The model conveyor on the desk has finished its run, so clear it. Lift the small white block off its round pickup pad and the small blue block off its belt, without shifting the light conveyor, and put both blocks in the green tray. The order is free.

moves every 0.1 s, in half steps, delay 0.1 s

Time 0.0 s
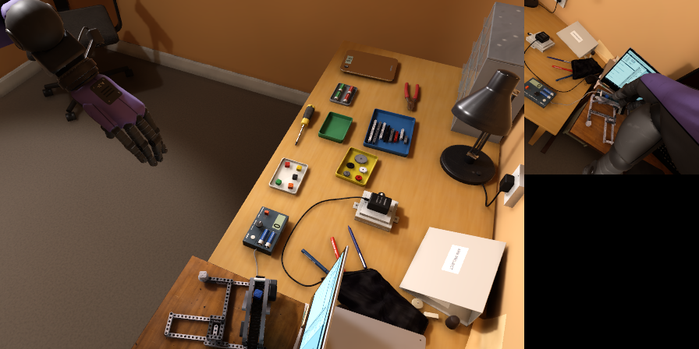C548 R444625381500600500590500457093t515490622i521603619m504605623r487605619l472601598e354579362

hold
Rm500499500
Ri498500500m500485501r500493502l500498501
Ri496500500m500461494r500464501l501481507
Ri495500500m501443477r501442485l504457503
Rm502450466r503440464l509440482
Rm502471471r504463462l509453467
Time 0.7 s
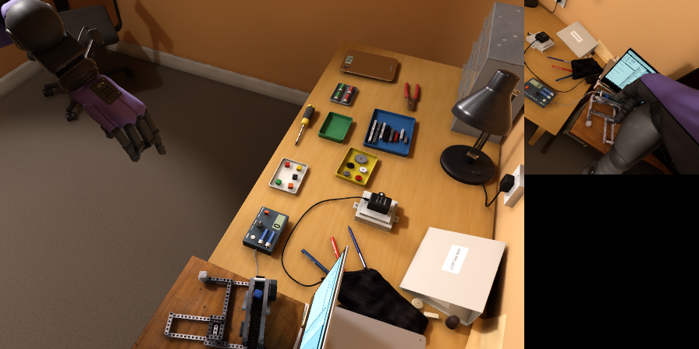C548 R444625381500600500590500457074t515490622i517603619m505555610r487557614l474570605e354579362

Rr503485473l507475471
Rm501497494r501498490l502495487
Rt500501500i500499500r500499494l502498494
R502502498502496498500t500509500i499492502
R504502494506492494500t500512500i499490503
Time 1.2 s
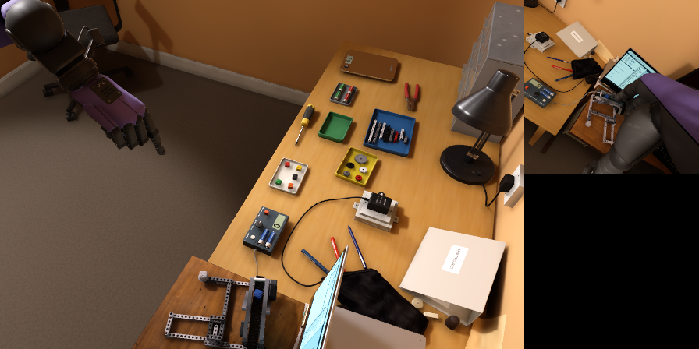C548 R444625381500600500590500457064t515491622i516602619m507536587r491532580l481533572e354579362

R509508481509490491500t500511500r500499499
R518514469511492491500t500511500i500493502
R525518460513488491500t500511500i500490502
R527518458515484491500t500510500i500489501
R525518458513480491500t500507500i500488501
